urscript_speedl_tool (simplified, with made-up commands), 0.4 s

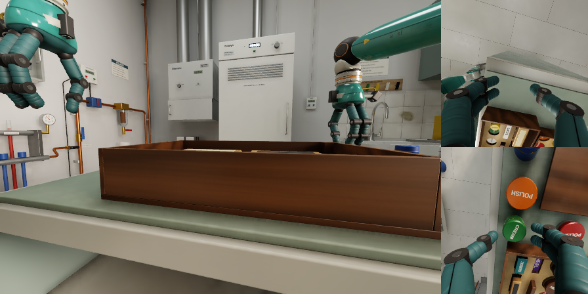R 349 19 475, 0 100 0, -5 0 -100, 54, tips 0 -36 146, 12 35 147, -12 35 147. L -282 -52 289, 0 100 0, 5 0 100, 51, tips 0 35 146, 12 -33 147, -12 -33 147. Base. Camera 944, 0 9 100, 100 0 0

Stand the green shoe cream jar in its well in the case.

right: speedl(in_tool([0.002, 0.002, 0.023, 0.00, 0.00, 0.00]), a=5)
right: rq_move(144)
right: set_thumb([0.000, 0.000, 0.000])
right: set_index([0.000, 0.000, 0.000])
right: set_middle([0.000, 0.000, 0.000])
left: speedl(in_tool([0.000, 0.000, 0.000, 0.00, 0.00, 0.00]), a=5)
left: rq_move(150)
left: set_thumb([0.000, 0.000, 0.000])
left: set_index([0.000, 0.000, 0.000])
left: set_middle([0.000, 0.000, 0.000])
set_base([0.000, 0.000, 0.000])
